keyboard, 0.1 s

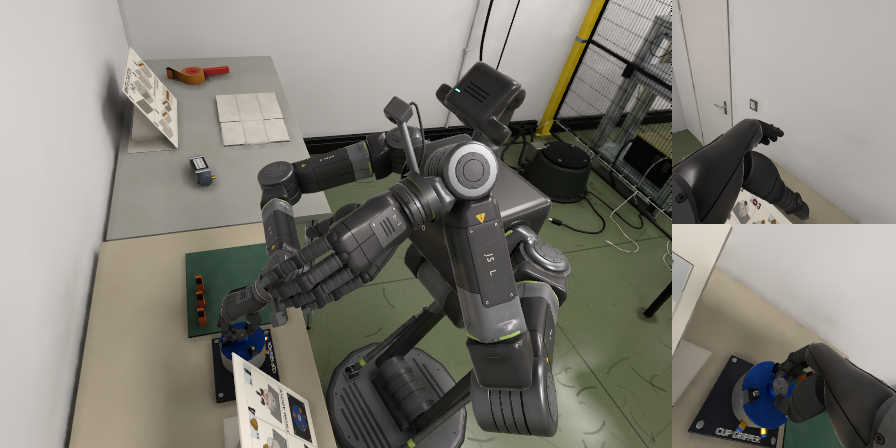R -151 883 583, 0 100 0, -100 0 -9, 18, tips 10 30 123, 24 64 125, 5 62 124, -10 43 56, -22 42 51. L -20 399 378, -75 64 15, 35 20 92, 96, tips 15 12 123, 21 -106 124, 4 -106 125, -13 -107 122, -28 -104 102. Base. Camera 1818, 5 67 74, 100 -7 0

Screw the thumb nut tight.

R> e1 x14
